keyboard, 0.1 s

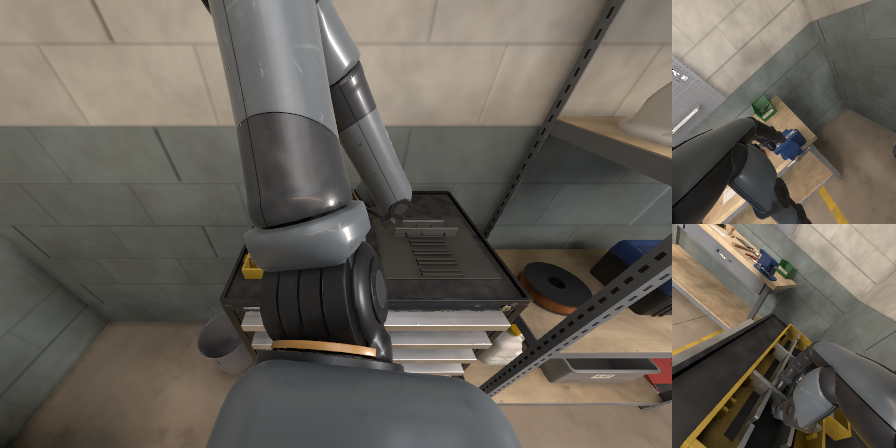R -19 408 395, -8 100 -1, -99 -8 -8, 9, tips 16 34 123, 25 60 124, 6 58 124, -13 42 57. L -442 100 -4, 0 100 0, 100 0 -9, 96, tips 17 13 122, 29 -106 123, 6 -107 125, -18 -107 121. Head -85 39. Camera 438, 0 63 78, 100 0 0

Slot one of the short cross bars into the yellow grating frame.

R> d3 r8 w1 q1
